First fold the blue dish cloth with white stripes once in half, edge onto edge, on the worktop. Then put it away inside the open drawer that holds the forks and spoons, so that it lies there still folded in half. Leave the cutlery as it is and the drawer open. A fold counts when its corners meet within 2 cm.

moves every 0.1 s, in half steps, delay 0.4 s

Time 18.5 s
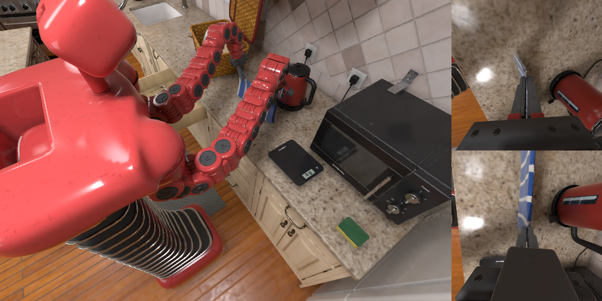C554 R554678454507596526582480553002e525620394 L521678505523597503582479553002e479617460

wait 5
R496500499
Re501494503 L497500501e502496504
Re502492501 Le502492504
Re502490501 Le503488502
Re502488501 L496500499e502486501
R496500499e502488501 Le502484501
Re501488503 Le502482501
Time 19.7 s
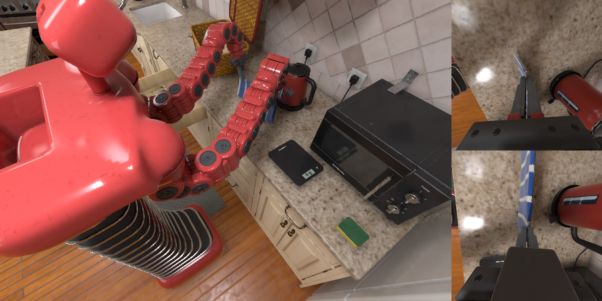C554 R554678455507596526582480553002e525620394 L521678505523597503582479553002e479617460

Re501484503 Le502478501
Re502480501 Le502478501
hold
Re500486500 L496496499e502484501
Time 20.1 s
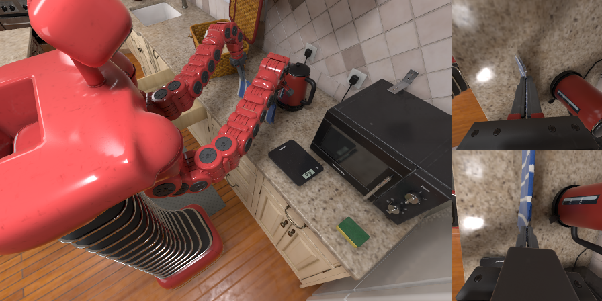C554 R554678454507596525582480553002e525618394 L520678505523597503582479553002e479614460

R496498499e499490502 Le502488504
R496496499e502488501
Re501492503
Le502498504
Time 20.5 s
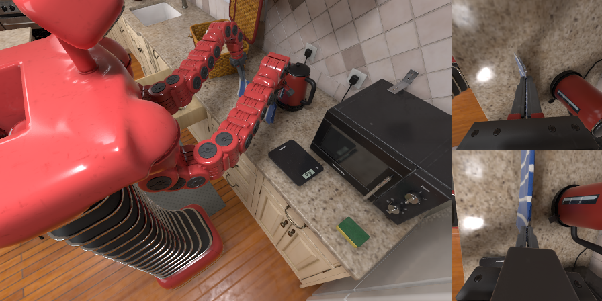C554 R555678454507596525582480553002e525616394 L521678505523597503582479553002e479611460

Re499498504
hold
hold
hold
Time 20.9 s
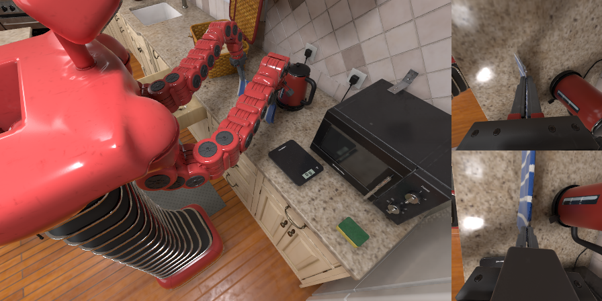C554 R554678454507596525582480553002e525614393 L520678505523597503582479553002e479609460

hold
hold
hold
hold
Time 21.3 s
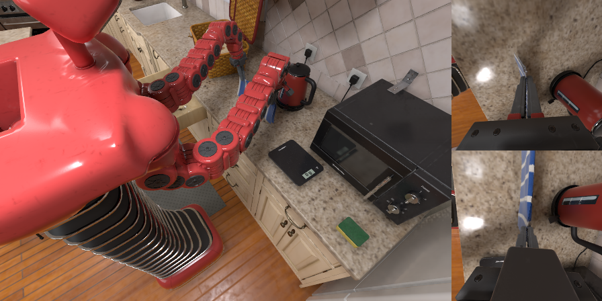C554 R554678455507596526582480553002e525614393 L520678505523597503582479553002e479609460

hold
R493502496499500497500 L494500498
R490506493 L491504496498500499500
R486508493 L486506493
R483508494 L484508492
R483508494 L482510491
R482508491 L479512491
R483512489 L482514488
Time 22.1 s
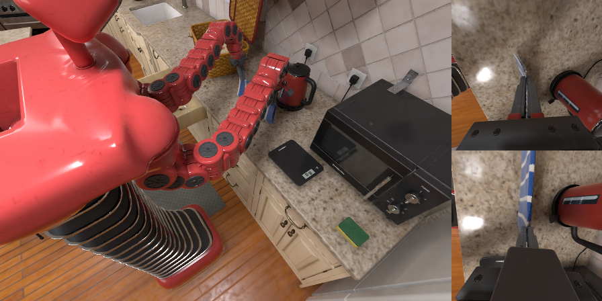C554 R554678454508596525582479553002e524615393 L520678505523597503582479554002e479609459

R483516486 L480516487
R480520487 L480518487501502503500
R481522485499500502500 L479520489
R478522486 L479522489
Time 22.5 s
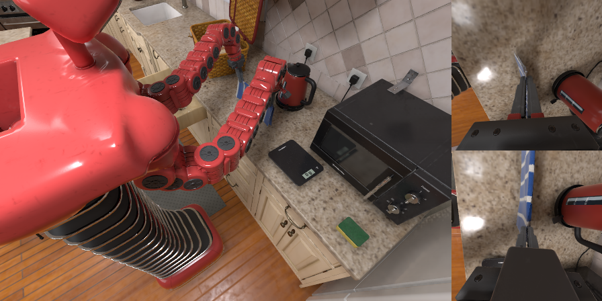C554 R551680453508596525582479553002e523618392 L518680503524597502582479554002e478611458

R478522486 L477522492500498500500
R477520487e497512491 L475520498499494497500e481544500
R478520486e490518489 L476518496e467574507
R479520489e487522491 L479522489500500500500e454594515
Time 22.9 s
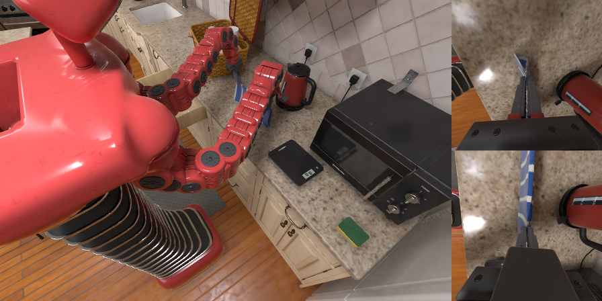C554 R549684451508596525582479553002e521622389 L515683501523597502582480553002e477613455

R480522487e486530493 L479528481501504503500e446592520
R478522486e482532495 L477530480e443578525
R475524484e471540498 L475530479e445564526
R474524485e458550506 L476530482497502501500e446552527
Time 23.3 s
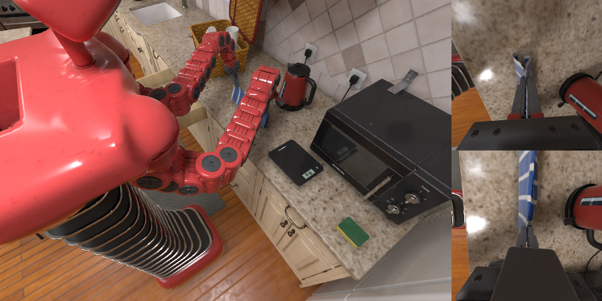C554 R546687449507597525582480554002e519624387 L512687500523597502581479555002e473620454

R475524486500500500500e447558515 L473530483e449546524
R475526486e441556521 L470530483e448540521
R473530483e441552521 L470530483e447538518
R474530481e444544521 L470526483e450536518
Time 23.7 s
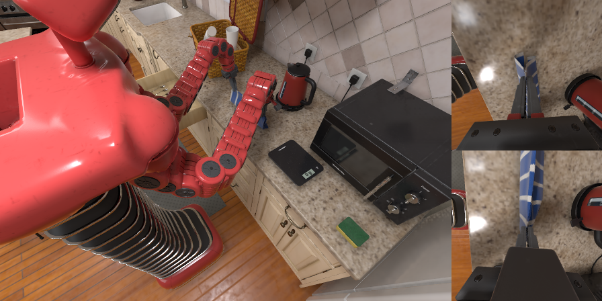C554 R542692447507597525582480554002e515630385 L509691497522598503582480554002e464633457

R474530481e446540520 L473528483e455536518
R476528482e449538519 L477526485e463536516
R473530483e455538518 L478526486e467536514
R475526486e461536515 L477526487e468536513
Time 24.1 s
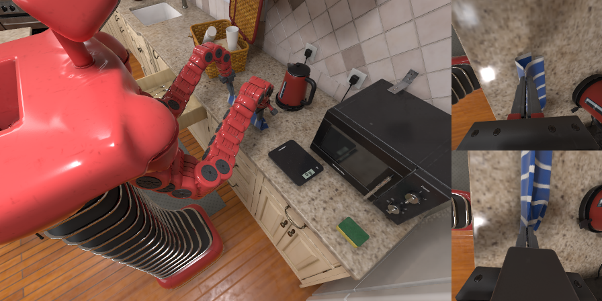C554 R539695444506596526582480554002e505639388 L505696495521598502582481553002e454640460

R477526487e466532511 L477526487e470534509
R479526489e468532508 L476524489
R479524489e471528505 L477522487
R479524489e472528503 L479522489499500497500
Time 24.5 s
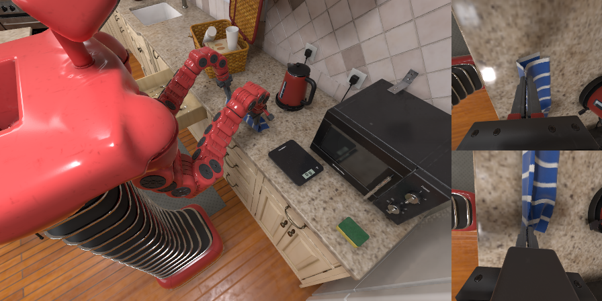C554 R535700442506596526582480554002e495645391 L501700492521598502582481553002e447646463

R479524489e476524501 L479522489
R482522488499500497500e474522495 L478522490
R479522489 L480518490
R482520488 L483516489
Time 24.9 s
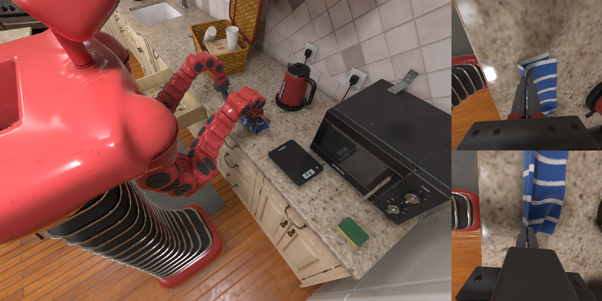C554 R531705439507596525582480553002e489651392 L497705490522598502582481553002e441651464

R483510489 L484510492
R484508487 L485510490501500498500
R483508489 L485510490
R485508490 L484508492
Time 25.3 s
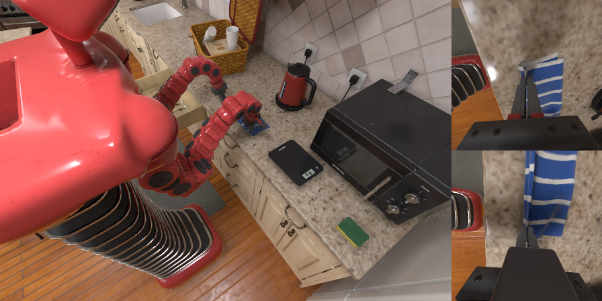C554 R528710437508597525582480554002e484655392 L494710488523597502582480553002e436655463

R486508493 L487508494
R490506493 L491506496
R493502496
R497498498501500498500
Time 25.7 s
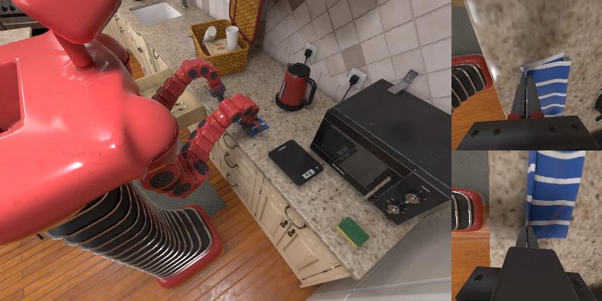C554 R526712435508596525582479554002e480656392 L492712486523597503582479553002e433656463

hold
R498498499
hold
hold
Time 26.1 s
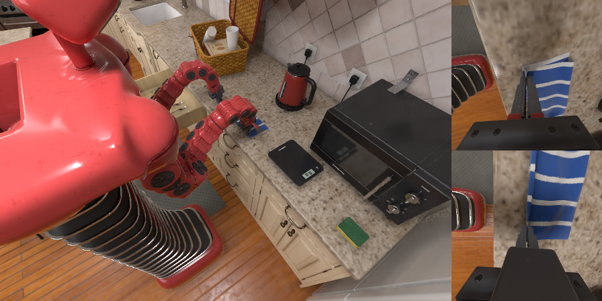C554 R524713434508596525582479554002e477657392 L490713485523597502582479553002e431658463

R496498499 L494498498
R494498498499502502500 L492498497
R491498496 L489498495502502501500
R489498495 L488498492
R487498494499500502500 L487500491499500502500
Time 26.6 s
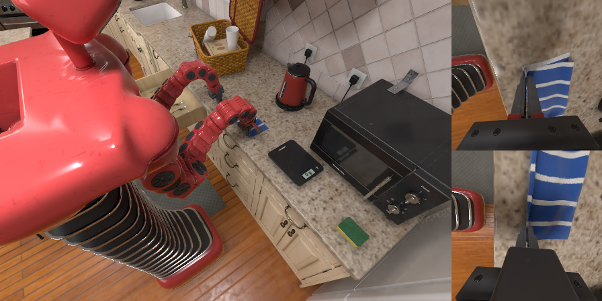C554 R524713434508596526582479554002e477657391 L490713485523597502582479553002e431658463

R487498494 L484500492
R486498493 L484500492
R484500492499500502500 L484500492499500502500
R482500491 L482500491
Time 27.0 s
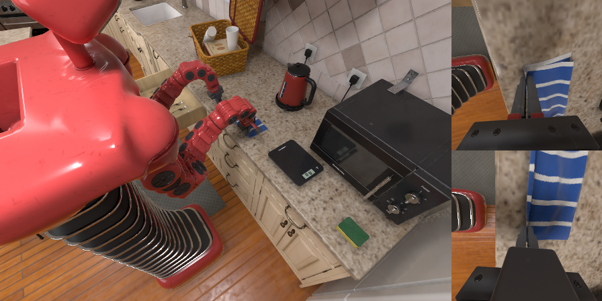C554 R523713434508596525582480553002e476657392 L489713485523597503582479553002e430658463

R482500491 L482500491498500503500
R484498492499500502500 L484500492
R486498493 L486498493
R487498494496500502500 L487498494
